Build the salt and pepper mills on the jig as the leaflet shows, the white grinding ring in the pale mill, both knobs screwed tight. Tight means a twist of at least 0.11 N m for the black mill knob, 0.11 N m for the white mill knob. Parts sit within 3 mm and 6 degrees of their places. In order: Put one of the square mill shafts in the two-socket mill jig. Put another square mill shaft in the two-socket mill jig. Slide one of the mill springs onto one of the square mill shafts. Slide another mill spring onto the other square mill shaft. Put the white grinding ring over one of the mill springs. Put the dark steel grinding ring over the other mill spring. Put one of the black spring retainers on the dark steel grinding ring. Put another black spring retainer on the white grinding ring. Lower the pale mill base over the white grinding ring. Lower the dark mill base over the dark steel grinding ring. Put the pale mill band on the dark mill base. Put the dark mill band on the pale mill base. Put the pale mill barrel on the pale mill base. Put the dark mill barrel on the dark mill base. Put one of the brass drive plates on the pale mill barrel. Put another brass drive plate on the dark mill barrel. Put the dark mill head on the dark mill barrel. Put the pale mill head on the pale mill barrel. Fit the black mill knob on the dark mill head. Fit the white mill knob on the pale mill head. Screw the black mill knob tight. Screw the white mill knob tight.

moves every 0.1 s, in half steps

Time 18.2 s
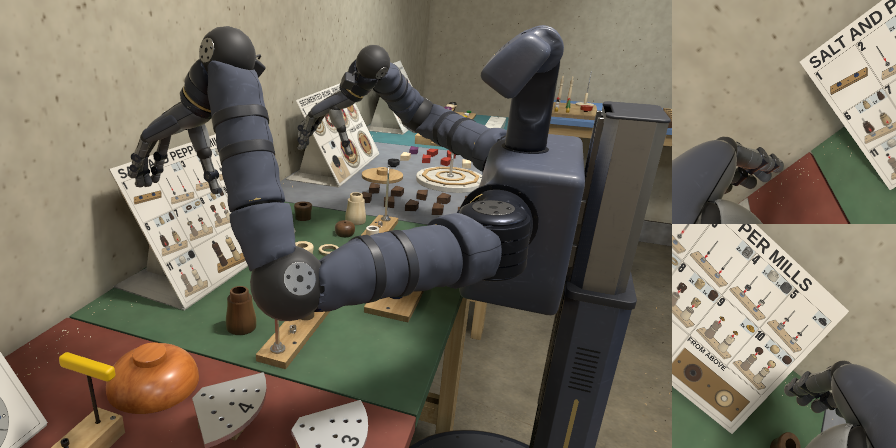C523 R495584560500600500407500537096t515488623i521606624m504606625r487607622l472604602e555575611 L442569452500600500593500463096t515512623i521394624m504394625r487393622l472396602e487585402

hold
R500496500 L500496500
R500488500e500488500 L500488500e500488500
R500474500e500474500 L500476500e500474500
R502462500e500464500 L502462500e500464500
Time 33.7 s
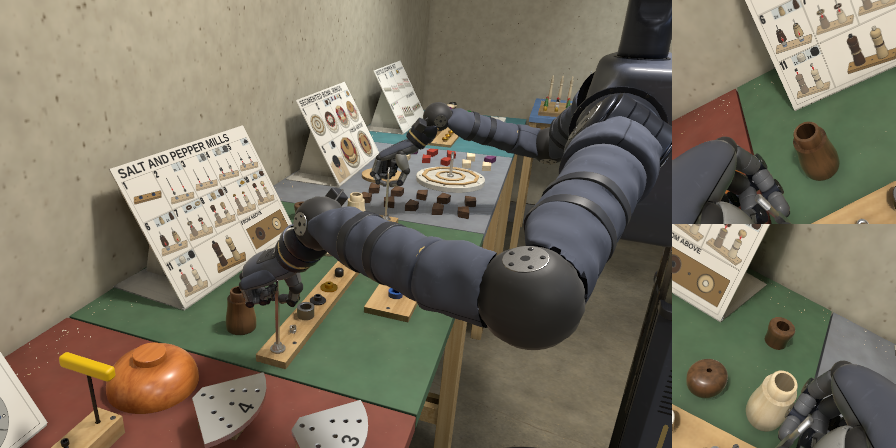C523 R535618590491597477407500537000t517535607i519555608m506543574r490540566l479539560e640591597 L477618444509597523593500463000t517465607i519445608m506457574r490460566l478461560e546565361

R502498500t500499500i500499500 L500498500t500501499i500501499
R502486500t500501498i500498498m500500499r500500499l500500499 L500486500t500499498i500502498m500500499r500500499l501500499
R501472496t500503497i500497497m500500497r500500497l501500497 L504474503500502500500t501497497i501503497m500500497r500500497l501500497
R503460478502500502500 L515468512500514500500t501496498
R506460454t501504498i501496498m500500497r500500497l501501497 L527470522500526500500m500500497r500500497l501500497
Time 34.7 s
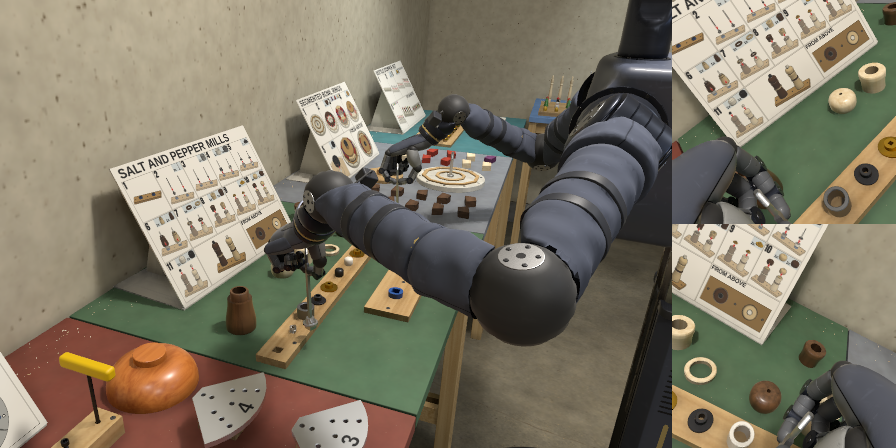C523 R538609565489597479408498539000t517536606i519553608m507544568r490540560l479540554e634595594 L489611454515597518575501434000t518464606i519447608m506457568r490460560l479461554e544565362

R511502388m500501498r500501498l500501499 L549498541502538500500
R511504386500502502500 L547498541502538500500
R511504388500504502500 L547496543502538500500t500496499m500499499r499499499l500499499
R511504388m500500499r500502499l500501499 L549496543502538500500
R512504395502502500500 L549498541500538500500
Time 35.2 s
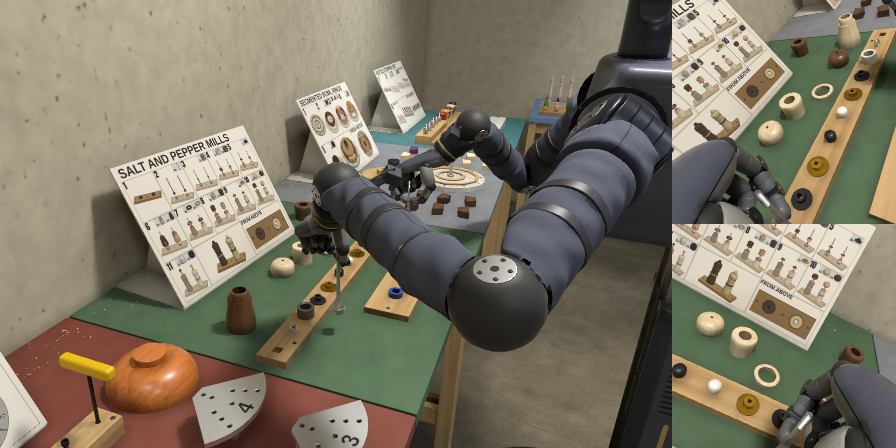C523 R541609532485597480410495542000t517536606i519553608m507545565r490541558l478541552e620607580 L504610466520597513544503410000t517464606i519448608m506456565r490459558l479459553e540571368

R509504416502502500500 L549500541500538500500
R506504442 L549498543502538500500
R504502470 L549498543502538498500
L549498543502538498500
R500500500 L549500543502538500500
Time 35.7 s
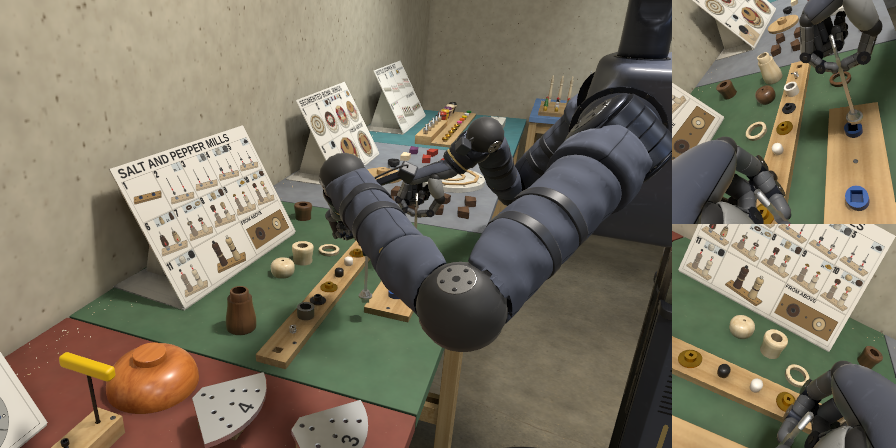C523 R543610518485597481410495543000t517536606i519553608m507544565r490543557l478542552e612611570 L517610478524597506509504400000t517464606i519447608m506456565r490458558l478459552e534578378

L549500541500538500500
L551500541500538500500
L549498541502536500500
L544498536502530498500
L534498531500522498500
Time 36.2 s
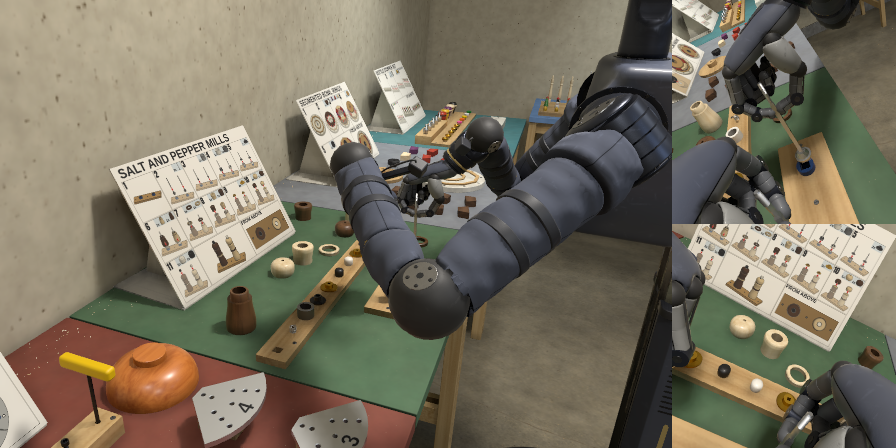C523 R543610518485597481410495543000t517536606i519553608m507544565r490543557l478542552e612611570 L530610488525597499475505403000t517464606i519447608m506456565r490458558l478459552e529584392

L520500517500512500500
hold
hold
hold
R500506500501500506500 L500508500506500499500
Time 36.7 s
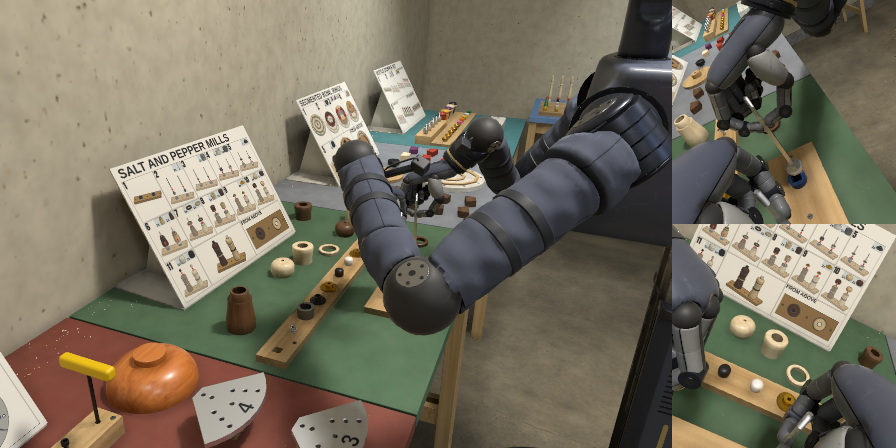C523 R543610518485597481410495543000t517536606i519553608m507544565r490543557l478542552e612611570 L532610490524597498470505405000t517464606i519447608m506456565r490458558l478459552e528585395

R500512502503500510500 L500514500510500497500
R502510500501500508500 L500510500508500497500
hold
R500500500 L500500500
hold
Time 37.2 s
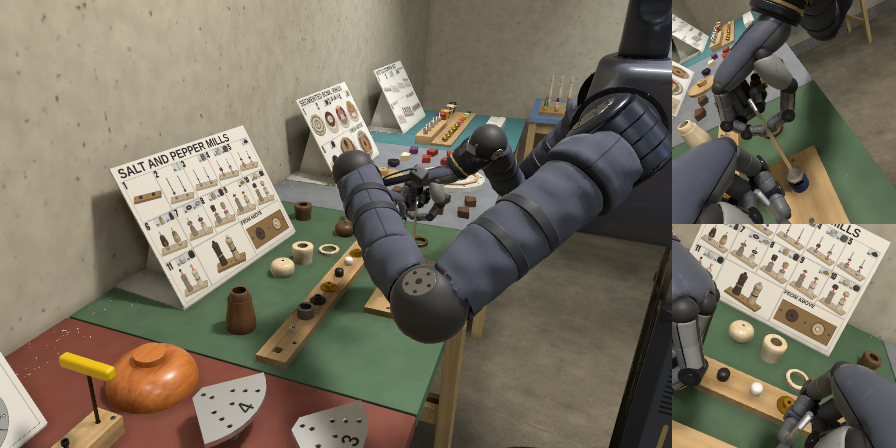C523 R543612518480596481410490543000t517536606i519553608m507544565r490543557l478542552e616612571 L532612491526597503470511405000t517464606i519447608m506456565r490458558l478459552e530586393

hold
R500502502 L502502500
R499506504 L502506500
R500510502 L502512500
R500514502 L500516500
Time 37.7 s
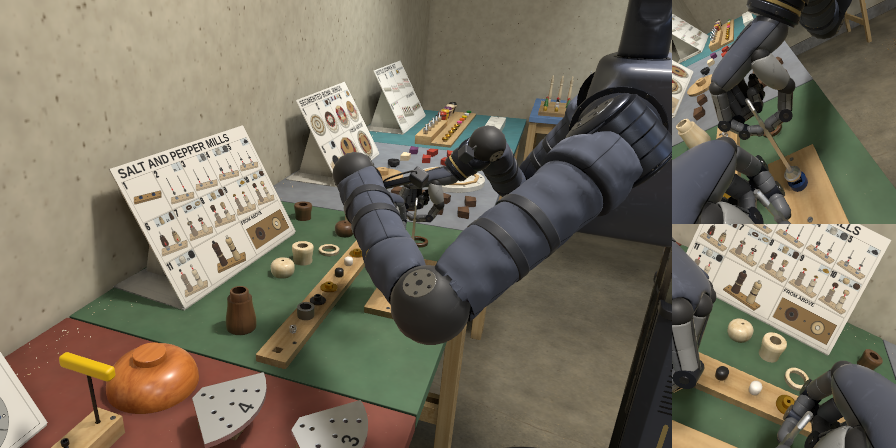C523 R543613519480596481410490543000t517536606i519553608m507544565r490543557l478542552e617612572 L533613491526597503470511405000t517464606i519447608m506456565r490458558l478459552e530587393

R500516500 L500516500
R502514500 L500514500
R502508500 L500508500
hold
hold
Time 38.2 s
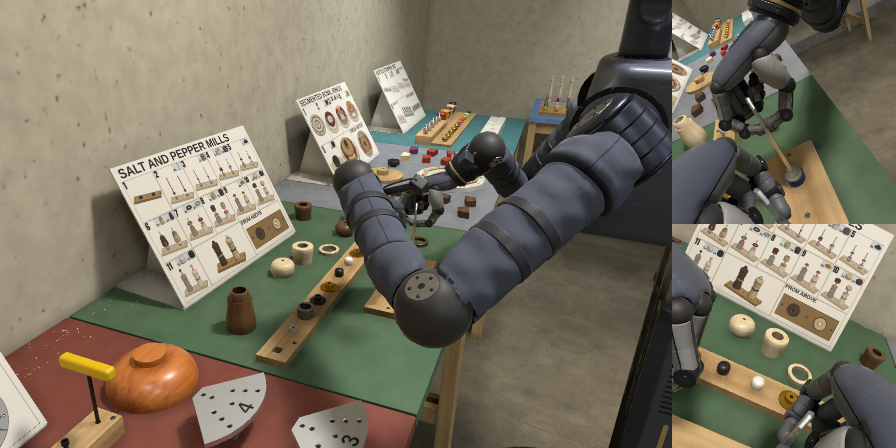C523 R543616519480596481410490543000t518536606i519553608m507544565r490543557l478542552e619612572 L533616491526597503470511405000t517464606i519448608m506456565r490458558l478459552e531588393

R498502500
Rt501502499i500497498 Lt501498499i500503498
Rt500501500i500499500 Lt500499500i500501500
Rt500499500i500501500 Lt500501500i500499500
Rt500498500i500502500 Lt500502500i500498500
Rt500496501i500503500 L500502500t500504501i500497500
Rt500495501i500504500 Lt500505501i500496500
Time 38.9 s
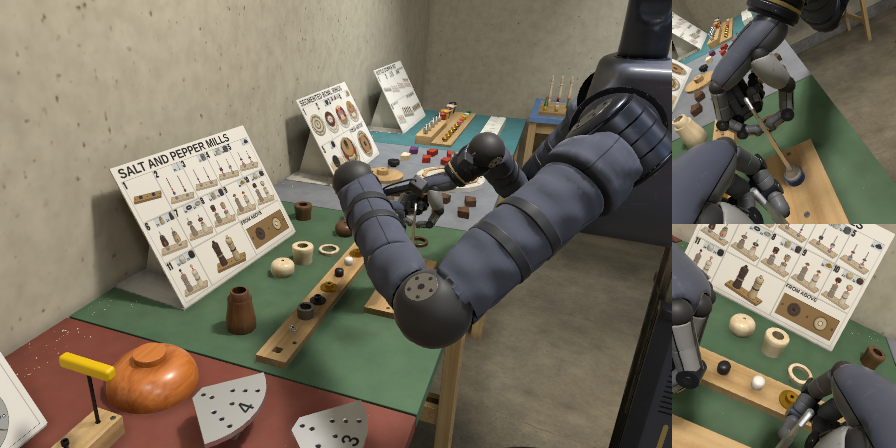C523 R543616519480596481410490543002t518533606i519555608m507544565r490543557l478542552e619612572 L532616491526597503470511405002t517467607i519445608m506456565r490458558l478459552e531588393

Rt500492500i499511500m500499504r500500503l500499501 Lt500509501i499489500m500501504r500501503l500501502
Rt500495500m500500506r500500504l501497503 Lt500505500m500500506r500502503l501502503
Rt500498500i499507500m500500506r500498506l500499503 Lt500502499m500501507r500501506l501501505
Ri499502500m500500505r500499503l500499502 Li499498500m500500505
R502500502m500500504r499500502l500500502 L498500502i499499500m500500503l500500503
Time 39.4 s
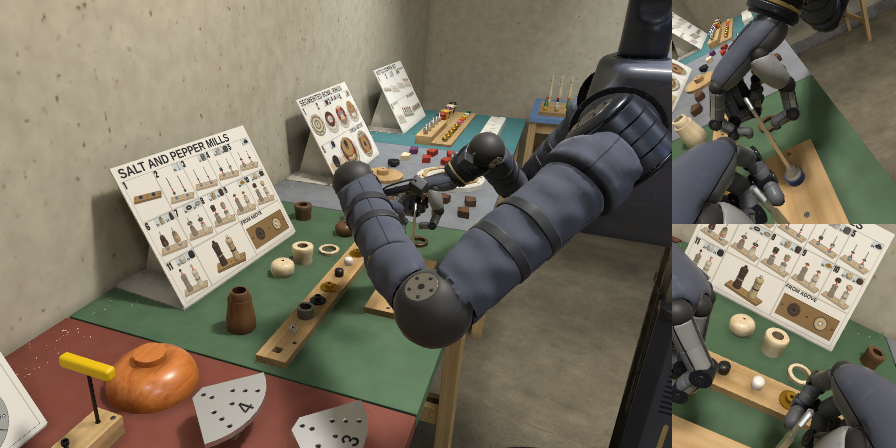C523 R543616519480596481410490543012t518528607i518566608m507544572r490541563l478540555e619612572 L532616491526597503470511405012t517472606i518434608m506457573r490460564l479461558e531588393

R508498517r500500502e512490518 L481498506m500500502r500500502
R514496534r500500502l501500502e526482534 L463498505500498500500l500500501
R509504554498498500500 L450504493498484500500l500500501
R499514568496494497500r500499501l500500502 L445512474496470497500
R489526583494490497500l500500502 L447520461496462497500
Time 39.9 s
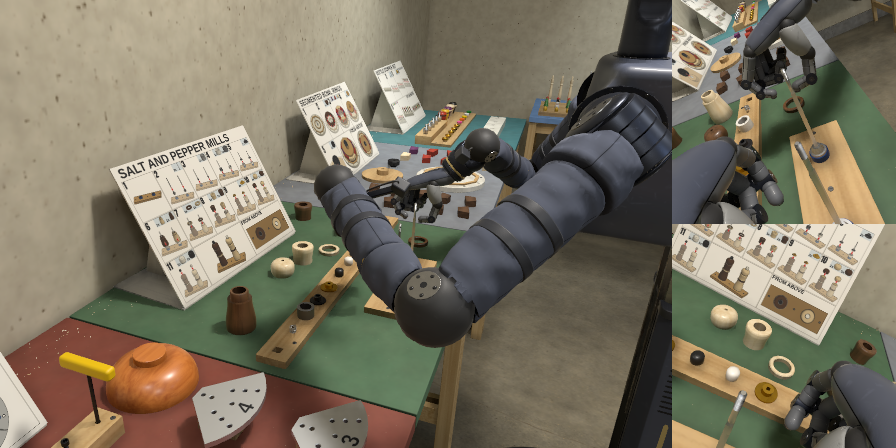C523 R544618532482596479409492540012t518528607i517566608m507544574r490541565l479539558e628607581 L521618488527596505485509402012t517472606i517434608m506457574r490460566l478461559e531587391

R484532593494488497500r500499501 L450524455496460497500
R481536598494490497500 L452524455496462497500
R478536600492490497500 L451524457497462496500
R478536600492488497500 L452524455497462496500
R479534598494490499500 L452524455497462496500e517478462
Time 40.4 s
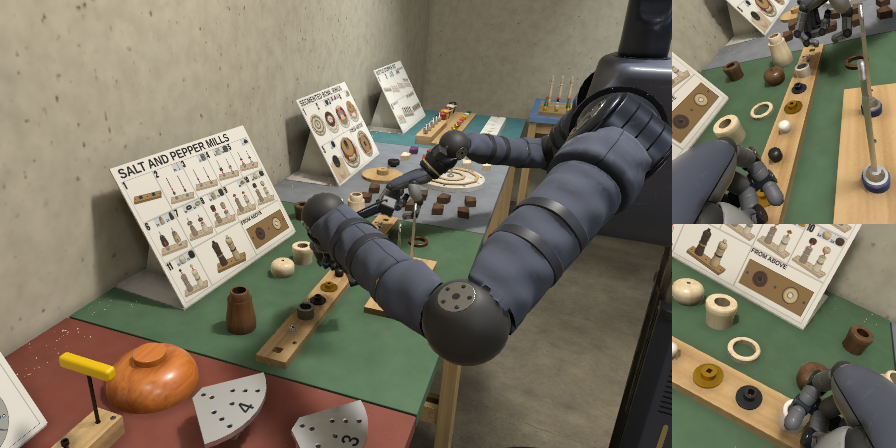C523 R538628558488595472405497531012t518528607i517566608m507544574r490540566l479539559e641594595 L508624476527595512521506402012t517472606i517434608m506457574r490460566l478461559e537583379

R479534596494490499500 L452522455497462496500
R480534592494490497500 L452524453497460496500
R484526575496494497500 L452524455497460496500
R489518549498496500500 L452524455499462496500
R495508524498498500500 L452524455499462496500
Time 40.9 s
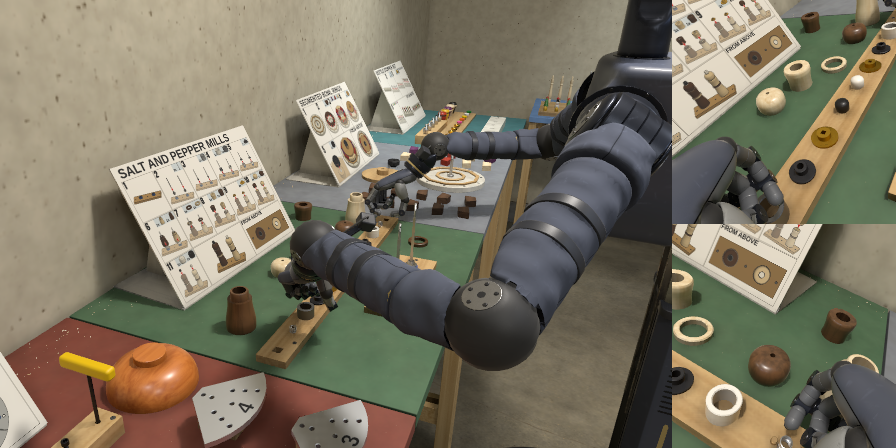C523 R534635577491594467403499524012t518528607i517566608m507544574r490540566l479539559e641588599 L495631464526594520555502417012t517472606i517434608m506457574r490460566l478461559e542579371

L454524455499462496500
L457520460499468496500
L466516467500478498500
L480508481500488500500
hold
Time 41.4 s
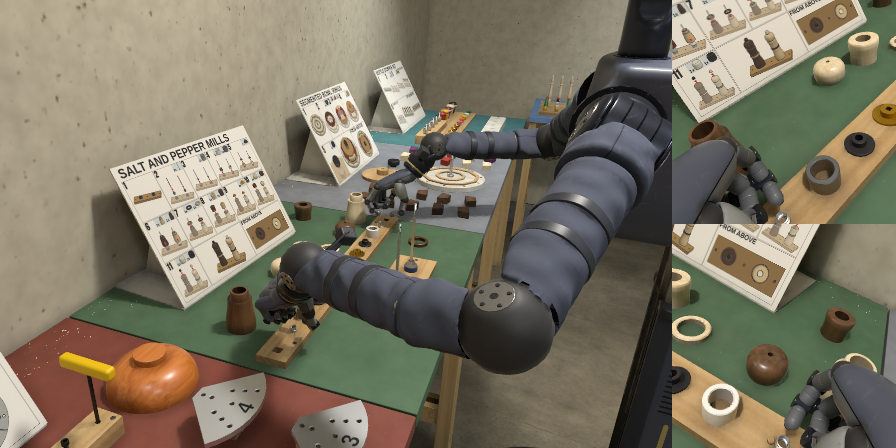C523 R533635577491594467403500524012t518528607i517566608m507544574r490540566l479539559e641588599 L486635456524594525572500430012t517472606i517434608m506457574r490460566l478461559e544577368

hold
hold
R490516503 L491516507
R479532505 L482532514
R481538506 L486536512
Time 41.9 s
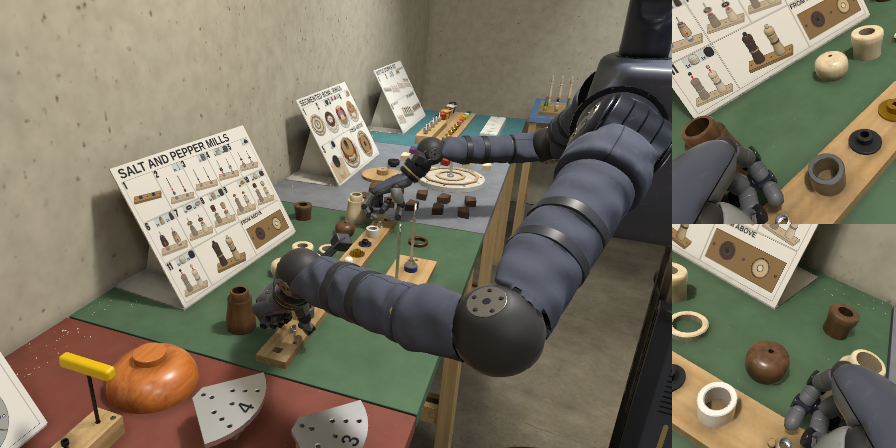C523 R531638578491594467403500524012t518528607i517566608m507544574r490540566l479539559e639590597 L484638457524594525572500430012t517472606i517434608m506457574r490460566l478461559e543580371

R492534503 L493532505
R500520502 L500518500
hold
hold
hold
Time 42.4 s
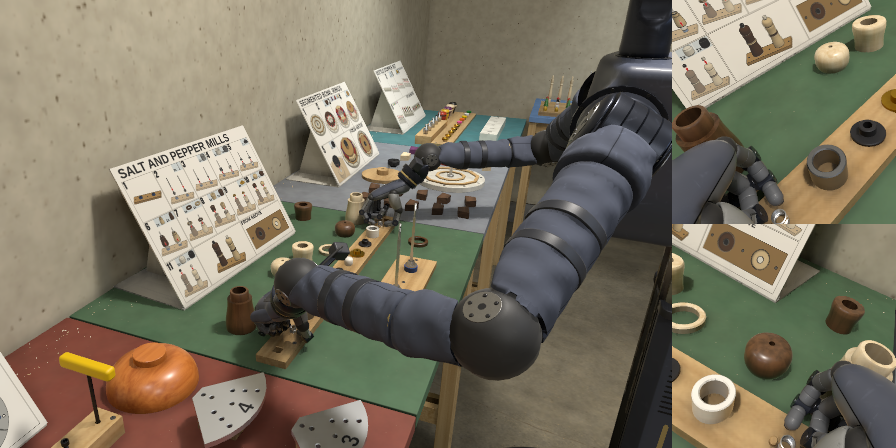C523 R530642578491594467403500524012t518528606i517566608m507544574r490540566l479539559e638592596 L483642458524594525572500430012t517472606i517434608m506457574r490460566l478461559e543582372

R502504498t499504500i500496500 L498502502t500496500i500504500
R504504499i501495500 Li501505500
L498502500t500496500i500505500
Rt500503500i501495500 Li500505500
Ri500495500 Lt500498500i501505500
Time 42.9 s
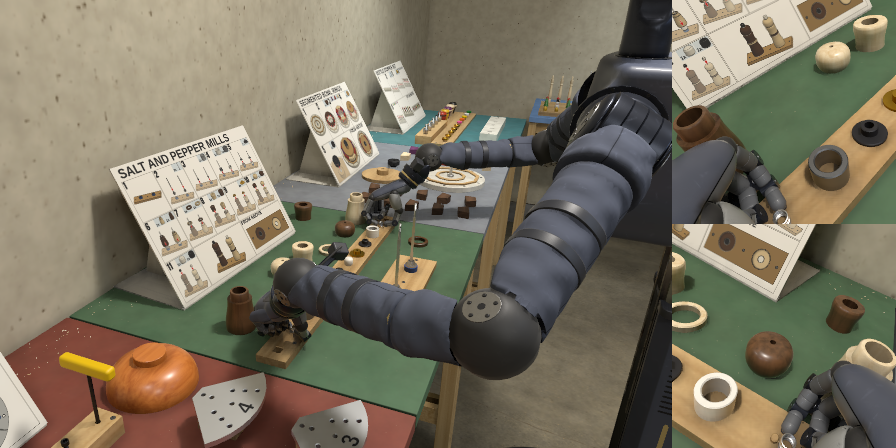C523 R531642578491594467403500524004t518533606i519559608m507544574r490540566l479539559e638592596 L483642458524594525572500430004t517468606i518440608m506457574r490460566l478461559e543583373

Ri500495500 Lt500498500i501505500
Ri499500500 Lt500497500i501505500
Ri500499499m500500499r500500499l500500499 Lt500501500i500501499
R500500500m500500497r500500497l500500498 L500500502t500499499i500502498m500500498r500500499l501500499
R500488498t500501499i501497499l501500497 L502488502m500500497r500500497l501500497
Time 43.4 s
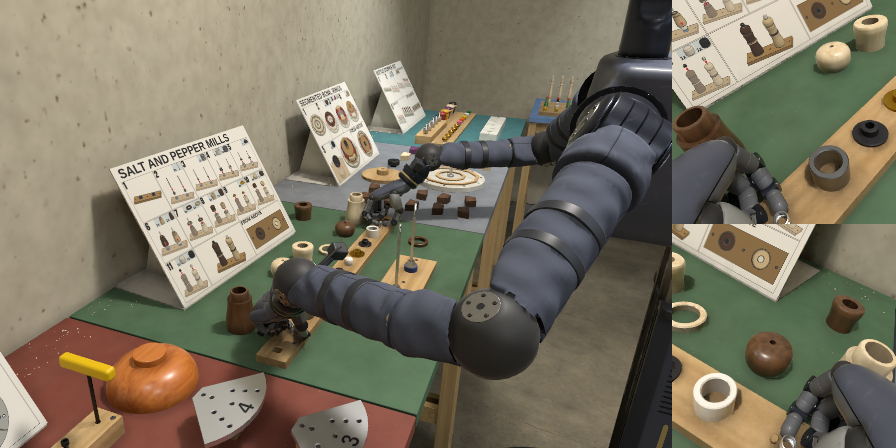C523 R531642578492594467403500524003t518533606i518558607m507544572r490540564l478539558e638592596 L483642458524594524572500430002t517467606i519443607m507457573r490460565l479461559e543583373

R501472492500498500500m500500497r500500497 L505472505500502500500t500498499i500503499m500500497
R506456469500490500500 L526456516500508500500m500500497r500500497
R512448441500484500500t500501500m500500498r500501498l500501499 L548448531500516500500m500500497r500499498l500499498
R516442423500480500500 L563442541500520500500
R517440416500478500500e489486509 L569438546500522500500
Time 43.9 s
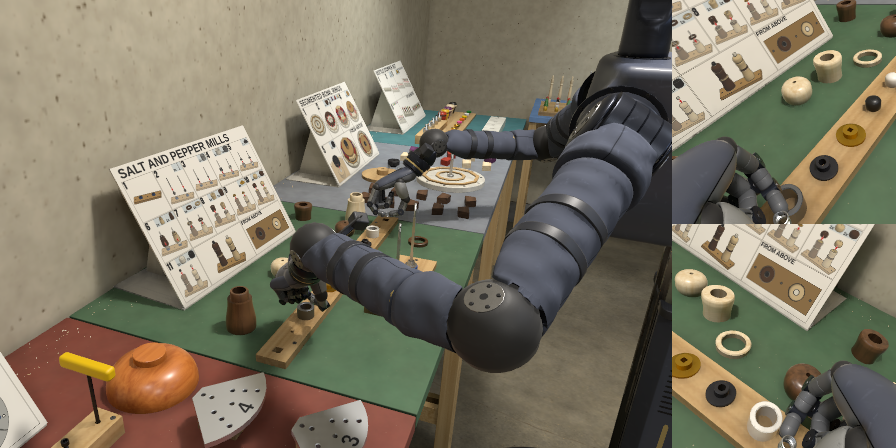C523 R534629565495594466401500512002t518534606i519557608m507544569r490541561l479540555e638589598 L494629465526594521563500422002t517466606i518443608m507457569r490459561l479460555e542579371

R516438413500478500500 L570438548500522500500
R516438413500478500500 L572438548500522498500
R516438411500476500500 L572438548500524498500
R516438411498476498500 L572438548500524498500
R516440411498478498500 L572440548500522498500
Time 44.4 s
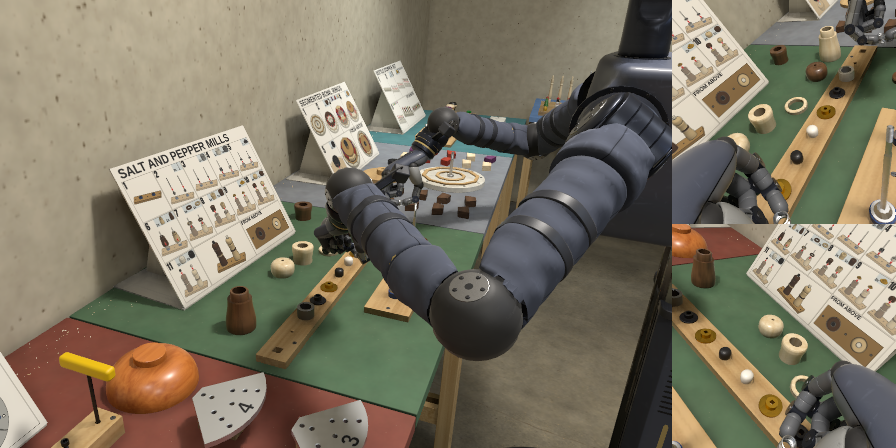C523 R539612541503594466400500491002t518534606i519557608m507544569r490541561l479540555e630588598 L514612478530594515545500411002t517466606i518443608m507457569r490459561l479460555e538578374

R516442411500478500500 L572440548500522500500
R516444411500478500500 L574442548500522500500
R515448415498478500500 L571448546500522498500
R511464431498484500500 L555464538500516498500
R508482453500490500500 L539482527500510500500e482500528
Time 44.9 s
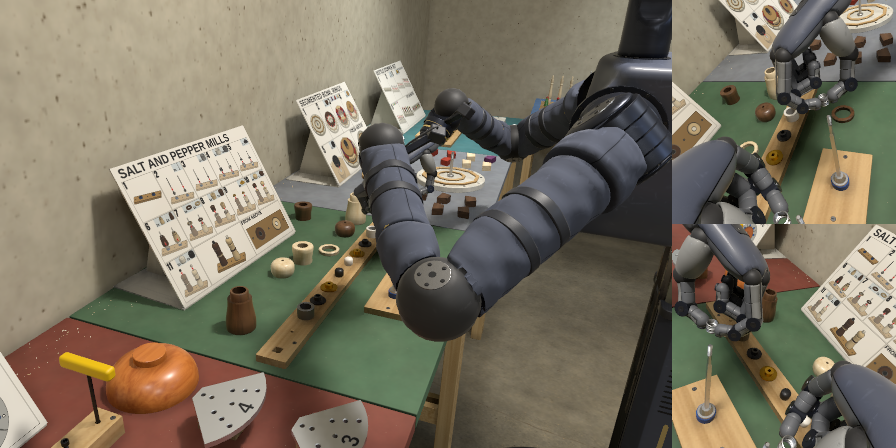C523 R543600520508594467403500474002t518534606i519557608m507544569r490541561l479540555e615589594 L531600489533594509529500404002t517466606i518443608m507457569r490459561l479460555e531580385

R505492476 L520494513
hold
R500500498 L502500500
hold
R500502500
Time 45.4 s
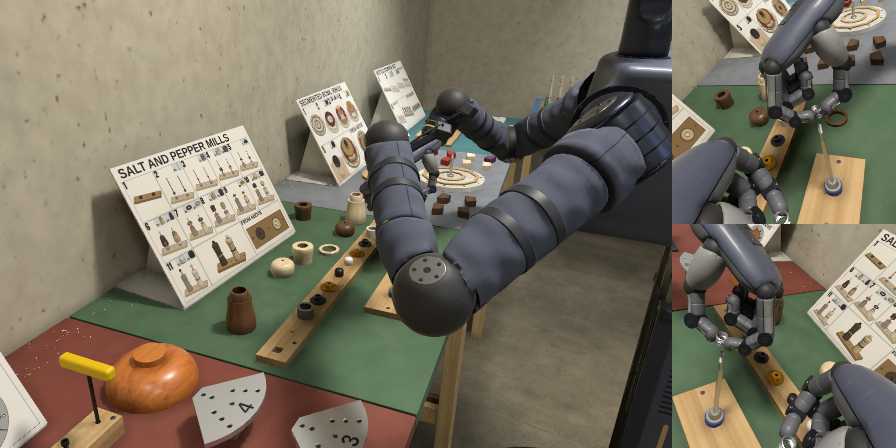C523 R543599518509594467404500473002t518534606i519557608m507544569r490541561l479540555e613589593 L533599490533594509528500404002t517466606i518443608m507457569r490459561l479460555e529580387

R498512500 L498512502
R498522500 L497522504
R498526498 L497526504
R500528500 L498528502
R500544500 L500544500
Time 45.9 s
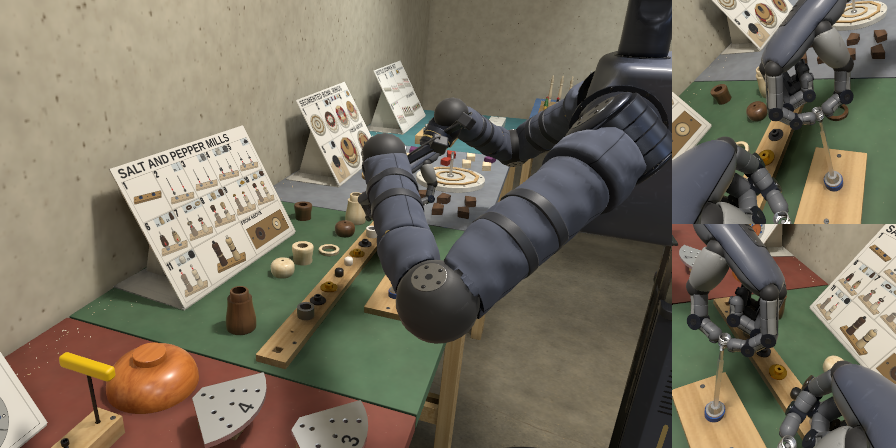C523 R543606517509594467404499473002t518534606i519557608m507544569r490541561l479540555e615591592 L532606491533594509528500404002t517466606i518443608m507457569r490459561l479460555e531582387

R500560500 L500560500
R500570500 L502570500
R500574500500500500500 L500572500
R500576500 L500576500
R500572500 L500574500
